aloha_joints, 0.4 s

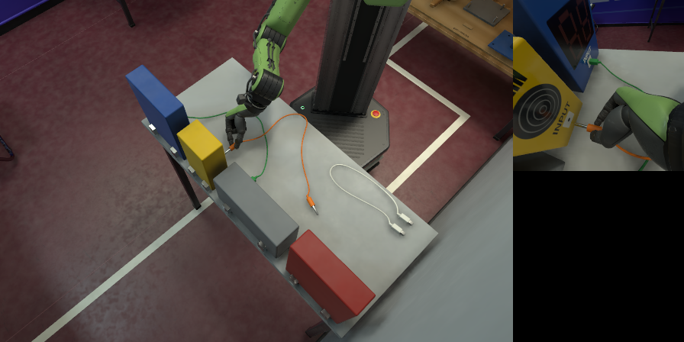R joints 12 27 106 -105 145, 508 -394 54, 68 -5 -73, -55 -69 -46, 3, tips 15 34 124, 16 58 125, 7 44 64, -10 43 57. Torso joints 680. Camera 1059 -226 1029, -43 -8 -90, -13 99 -3
[0.214, 0.475, 1.859, -1.839, 2.525, 0.03, 0.015, 0.034, 0.124, 0.016, 0.058, 0.125, 0.007, 0.044, 0.064, -0.010, 0.043, 0.057, 0.680]

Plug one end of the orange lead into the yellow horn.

[0.248, 0.477, 1.808, -1.856, 2.518, 0.00, 0.017, 0.041, 0.122, 0.017, 0.052, 0.123, 0.007, 0.044, 0.064, -0.010, 0.043, 0.057, 0.680]
